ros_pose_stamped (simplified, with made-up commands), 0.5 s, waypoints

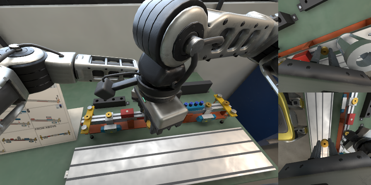R 247 -56 262, 1 0 -100, 97 25 1, 23. L 389 -73 110, 0 0 -100, -56 -83 0, 24. Base. Head -7 46. Camera 120 -10 510, 69 -8 -72, -12 -99 0
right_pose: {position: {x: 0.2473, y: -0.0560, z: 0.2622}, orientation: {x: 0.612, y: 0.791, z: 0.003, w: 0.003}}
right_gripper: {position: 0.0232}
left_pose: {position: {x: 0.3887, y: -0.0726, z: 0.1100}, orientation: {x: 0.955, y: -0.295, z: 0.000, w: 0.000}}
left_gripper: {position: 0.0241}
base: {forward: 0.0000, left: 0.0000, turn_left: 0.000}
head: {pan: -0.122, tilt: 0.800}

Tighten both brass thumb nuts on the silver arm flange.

right_pose: {position: {x: 0.2476, y: -0.0560, z: 0.2623}, orientation: {x: 0.612, y: 0.791, z: 0.003, w: 0.003}}
right_gripper: {position: 0.0010}
left_pose: {position: {x: 0.3891, y: -0.0720, z: 0.1090}, orientation: {x: 0.863, y: -0.504, z: 0.000, w: 0.000}}
left_gripper: {position: 0.0000}
base: {forward: -0.0002, left: 0.0000, turn_left: 0.000}
